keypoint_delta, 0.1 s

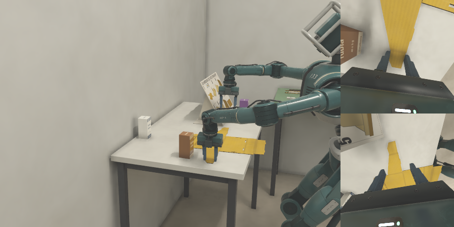R 328 508 1939, -4 99 -13, 96 0 -28, 66. L 181 634 1499, 4 99 13, 96 0 -29, 39. Base. Camera 647, 0 27 96, 100 1 0

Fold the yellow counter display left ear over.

R500500500 L501498499495500502504500500 B500500500
